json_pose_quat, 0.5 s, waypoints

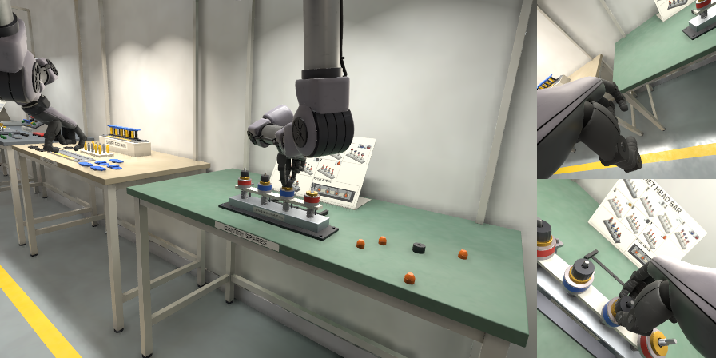R 426 -390 1000, 1 0 -100, 64 -77 1, 22, tips 13 30 123, 22 65 125, 5 68 126, -12 43 56, -28 40 51. L 628 249 1066, 0 0 -100, -74 68 0, 26, tips 16 -18 109, 23 -75 110, 5 -43 74, -11 -40 66, -27 -38 59. Base. Camera -463 45 1235, 90 -38 -23, -38 -93 5
{"right": {"position": [0.426, -0.390, 1.000], "rotation": [0.001, 0.940, 0.340, 0.005], "gripper": 0.022, "thumb": [0.013, 0.030, 0.123], "index": [0.022, 0.065, 0.125], "middle": [0.005, 0.068, 0.126], "ring": [-0.012, 0.043, 0.056], "little": [-0.028, 0.040, 0.051]}, "left": {"position": [0.628, 0.249, 1.066], "rotation": [0.002, -0.402, 0.916, -0.002], "gripper": 0.026, "thumb": [0.016, -0.018, 0.109], "index": [0.023, -0.075, 0.110], "middle": [0.005, -0.043, 0.074], "ring": [-0.011, -0.040, 0.066], "little": [-0.027, -0.038, 0.059]}, "base": [0.000, 0.000, 0.000]}

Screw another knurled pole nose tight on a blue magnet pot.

{"right": {"position": [0.423, -0.391, 1.000], "rotation": [0.000, 0.967, 0.256, -0.003], "gripper": 0.007, "thumb": [0.023, 0.060, 0.111], "index": [0.021, 0.048, 0.119], "middle": [0.005, 0.048, 0.117], "little": [-0.027, 0.040, 0.051]}, "left": {"position": [0.627, 0.249, 1.066], "rotation": [0.001, -0.402, 0.916, -0.002], "index": [0.024, -0.075, 0.110], "middle": [0.005, -0.043, 0.073], "ring": [-0.012, -0.040, 0.065]}}
